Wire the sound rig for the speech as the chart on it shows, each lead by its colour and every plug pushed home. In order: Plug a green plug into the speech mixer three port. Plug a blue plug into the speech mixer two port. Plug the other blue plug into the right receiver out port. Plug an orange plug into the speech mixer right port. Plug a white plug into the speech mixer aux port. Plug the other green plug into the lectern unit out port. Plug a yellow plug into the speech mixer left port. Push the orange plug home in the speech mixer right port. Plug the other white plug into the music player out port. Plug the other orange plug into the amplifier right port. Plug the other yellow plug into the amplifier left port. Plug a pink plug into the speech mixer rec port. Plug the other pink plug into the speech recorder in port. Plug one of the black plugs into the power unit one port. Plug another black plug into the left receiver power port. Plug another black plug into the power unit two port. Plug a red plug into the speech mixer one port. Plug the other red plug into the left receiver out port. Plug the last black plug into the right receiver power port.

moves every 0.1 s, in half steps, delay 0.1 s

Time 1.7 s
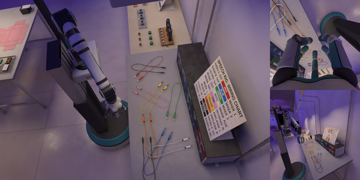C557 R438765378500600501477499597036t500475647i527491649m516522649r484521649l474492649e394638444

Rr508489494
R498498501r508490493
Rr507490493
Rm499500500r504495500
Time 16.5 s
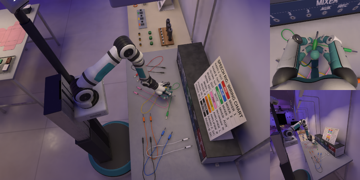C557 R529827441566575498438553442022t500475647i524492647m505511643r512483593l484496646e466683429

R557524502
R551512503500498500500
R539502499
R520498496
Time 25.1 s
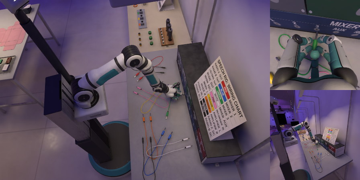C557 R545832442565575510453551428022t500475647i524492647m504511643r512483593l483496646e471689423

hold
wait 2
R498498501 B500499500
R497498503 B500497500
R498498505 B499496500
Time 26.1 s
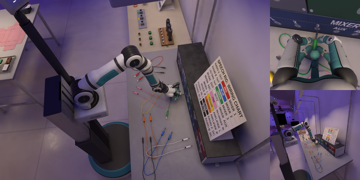C557 R545832442565575510453551428022t500475647i524492647m504511643r512483593l483496646e470689421

R496496521 B498488500
R497498525 B498487500
R496498528 B498486500
R495498528 B498485500
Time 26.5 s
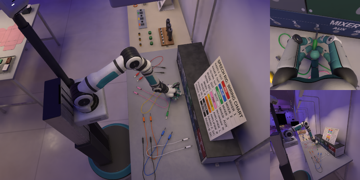C557 R545832442565575510453551428022t500475647i524492647m504511643r512483593l483496646e470690420

R496498528 B498485501
R496498528 B497485501
R495498530 B497484500
R495498528 B498484500
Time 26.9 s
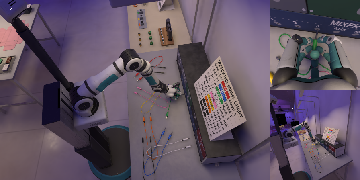C557 R544832442565575510453551428022t500475647i524492647m504511643r512483593l483496646e469691417

R496498528 B498485500
R498498527 B498486500
R496496526 B498486500
R495496524 B498487500
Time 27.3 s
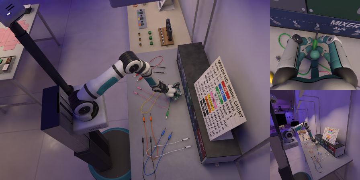C557 R544832442565575510453551428022t500475647i524492647m504511643r512483593l483496646e467692413

R498498520 B498488500
R498498520 B498489500
R496498517 B498491500
R496498512 B499493500
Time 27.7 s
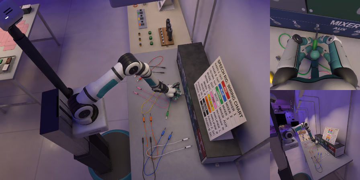C557 R544832442565575510453551428022t500475647i524492647m504511643r512483593l483496646e466693411

R498498510 B499494500
R500498504 B499496500
R498496501
hold
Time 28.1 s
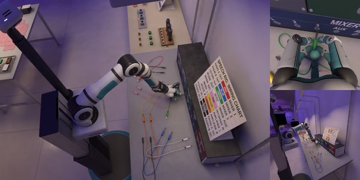C557 R544832441565575510453551428022t500475647i524492647m504511643r512483593l483496646e466693410

hold
hold
hold
R502496495504496500500
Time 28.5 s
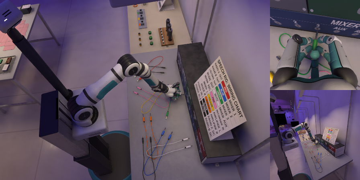C557 R544832442565575510453551428022t500475647i524492647m504511643r512483593l483496646e466693410

R505498496508492499500
R507498495506494500500
R507498497
R508496499
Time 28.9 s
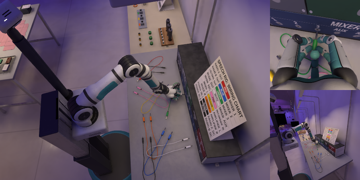C557 R546831442565575516455554428022t500475647i524492647m504511643r512483593l483496646e467693408

R506498498
R506498498
R506498498
hold
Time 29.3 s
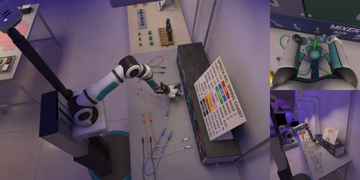C557 R547832442565575516456554428022t500475647i524492647m504511643r512483593l483496646e468694408

hold
hold
R506496498
R510496498
R510496498
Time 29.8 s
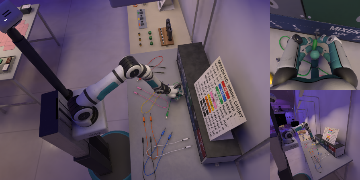C557 R548831442565575516456554428022t500475647i524492647m504511643r512483593l483496646e468694408

R508496499
R506496500
R504496498
hold
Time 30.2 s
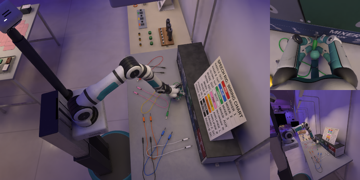C557 R550831442565575516455554428022t500475647i524492647m503512642r512483593l483496646e468695407

hold
Rm504504500l494498500
hold
Rm505504500l494497500
Rm505504500
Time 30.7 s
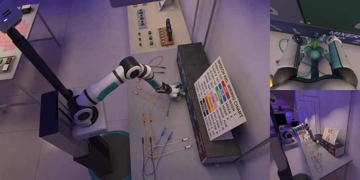C557 R550831442565575516456554428025t500475647i524492647m506515642r512483593l478495646e468695407

Rm507506502l500499500
Rm505504503
Rm503501503l502500500
hold
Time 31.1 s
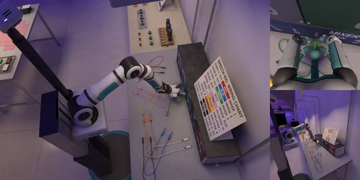C557 R550831442565575516456554428029t500475647i524492647m513519645r512483593l478494646e468695407

Rm501499502
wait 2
R486504497500508500500m500499500
R471510497500518500500
R465514499500522500500
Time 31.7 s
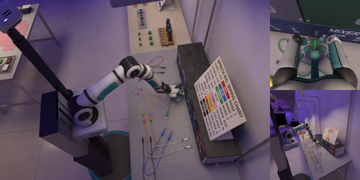C557 R548832442566575512451554432030t500475647i524492647m513518647r512483593l479494646e467695409

R467512499500520500500
R480506498500512500500
hold
R498498496
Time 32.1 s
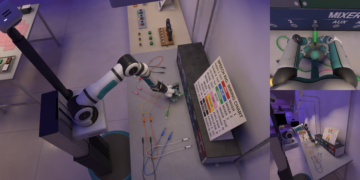C557 R543834442566575505444554437029t500475647i524492647m513518647r512483593l479494646e465696413

hold
hold
R497494499
R499492498
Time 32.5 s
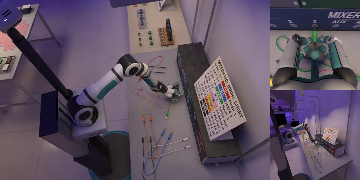C557 R543834442566575505444554437029t500475647i524492647m513518647r512483593l479494646e465696413

R499494498
R499496498
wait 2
Rm496495500l506501500
Rm494493497l508502498
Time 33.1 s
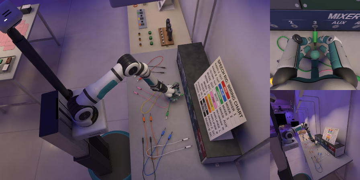C557 R543834442566575505444554437029t500475647i524492647m513518647r512483593l479494646e465695413

Rm494492497l509502497
Rm494491495l510503496
Rm494492496l509503496
Rm495492496l509503496
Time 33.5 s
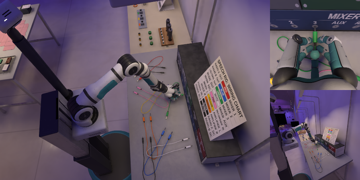C557 R543833442566575505444554437022t500475647i524492647m507509643r512483593l489496643e465695413

Rm495493496l509503496
Rm494492495l509503495
Rl509504495
Rm493492494l509504494
Rm492492493
Rm491492492l510504494
hold
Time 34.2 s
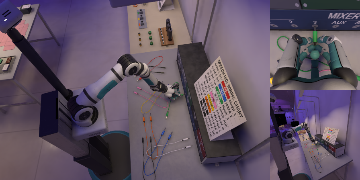C557 R543834442566575505444554436019t500475647i524492647m505505642r512483593l493497642e465695413

R506496500
R513494499l510505493
R517494499l511506492
R519498499
R523498497
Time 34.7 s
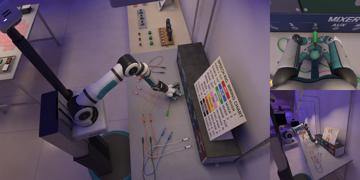C557 R545833442566575505444554436019t500475647i524492647m504507642r512483593l493498643e466696412

R525496498m493490491l511503492
R528496499l512501492
R530496498m495487492
R526496500
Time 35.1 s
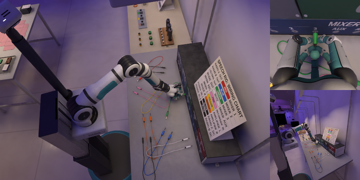C557 R549833442566575505444553436020t500475647i524492647m503508642r512483593l492500642e467697411

R522494500
R522494500
R520496500
R506496500
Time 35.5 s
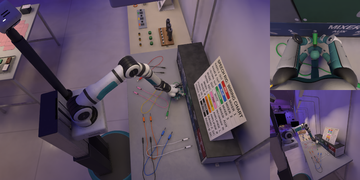C557 R550833442565575505444553436021t500475647i524492647m501509642r512483593l490501642e467698411

R495496498
R495498498
Rm494489492l512504492
hold
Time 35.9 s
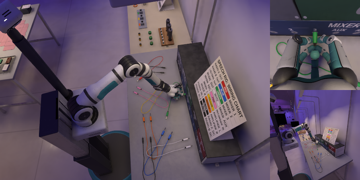C557 R548833442566575505444553437019t500475647i524492647m504506642r512483593l493498642e467697412

hold
Rm504505500l494498500
hold
hold
Rm504505500l493497501
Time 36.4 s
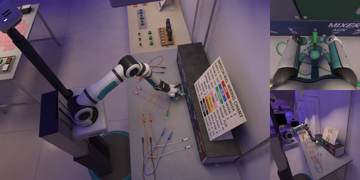C557 R549833442566575505444554437022t500475647i524492647m506510642r512483593l489497641e467697411

Rm505506503l494498503
Rm503504504l496499504
Rm501501502l500500502
Rm500500502l500500502
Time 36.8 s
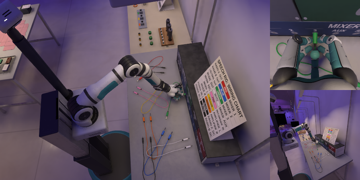C557 R549833442566575505444554437027t500475647i524492647m511515645r512483593l483495645e466697412

hold
hold
R492488497m500500501l500500501
R486474497
R480452498
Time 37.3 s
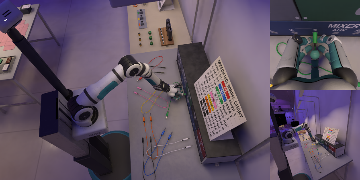C557 R548832442566575505444554437027t500475647i524492647m511515646r512483593l483494646e466696412

R475432497
R475416497
R479408496
R483410496
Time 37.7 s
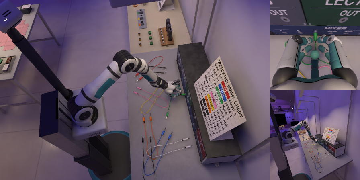C557 R543816442567574505445554437027t500475647i524492647m511515647r512483593l483495647e459678409

R486420497
R488440498
R491458495
R494478496
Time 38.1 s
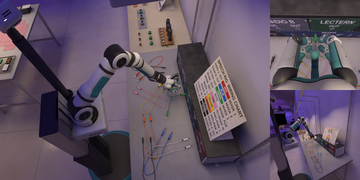C557 R540801442566575505445554437027t500475647i524492647m511515647r512483593l483495647e453668406

R498492496
hold
hold
B500501500
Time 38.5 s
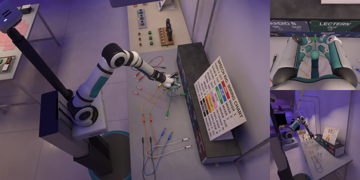C557 R540799442566575505444554437027t500475647i524492647m511515647r512483593l483495647e453667405

B501507500
B503519500
B505532500
B507543501
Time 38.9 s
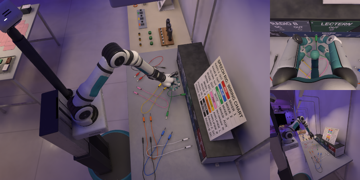C557 R540799445566575506444554437027t500475647i524492647m511515647r512483593l483495647e453667409

B508552501
B509557501
B509559501
B509557501
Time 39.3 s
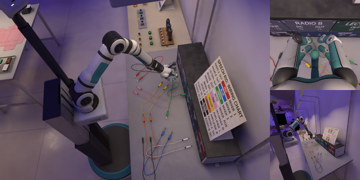C557 R537799472566575505445554436027t500475647i524492647m511515647r512483593l483495647e450667438

B508552500
B506544500
B505534501
B503522501
